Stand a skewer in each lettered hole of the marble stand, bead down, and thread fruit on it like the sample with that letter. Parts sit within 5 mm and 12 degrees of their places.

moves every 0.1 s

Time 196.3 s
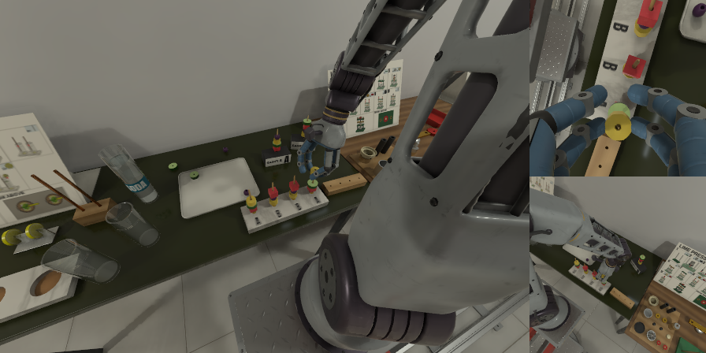C548 R535593336481595476438507578019t518483647i518517647m482518647r482481647e540467285 E479548

R502529499r500513495
R502521499
R502511499
Rr500514495
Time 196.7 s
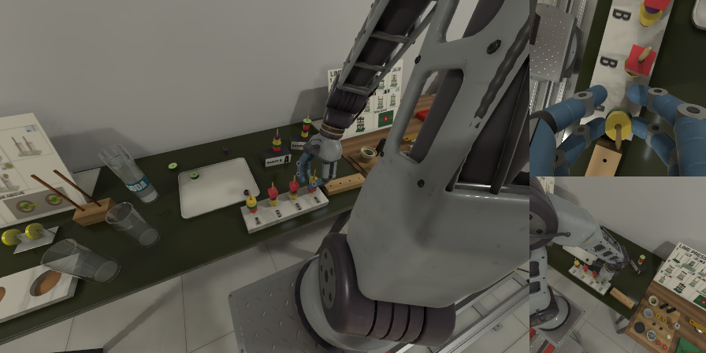C548 R536603336481595476438507578019t518483647i518517647m482518647r482482647e541469293 E479548

R500501500
Rm500486495
hold
Rt500498500i500501500m500487495r500513495
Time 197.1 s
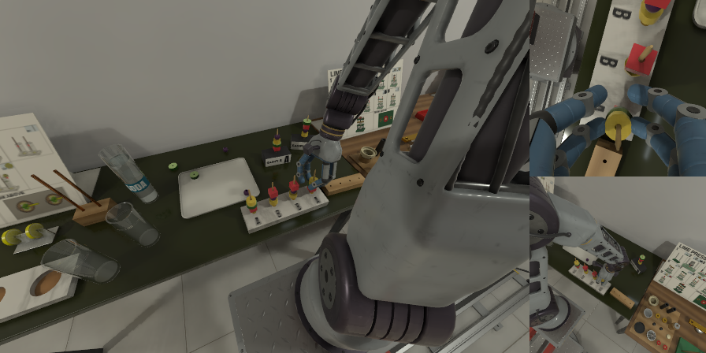C548 R536604336481595476438507578019t518483647i518517647m482518647r482482647e541469293 E479548

Rt500495500i500505500m500491495r500509496
Rt500493500i500507500m500495496r500505496
Ri500506500m500496496r500504496
Rt500497500m500497497r500503497
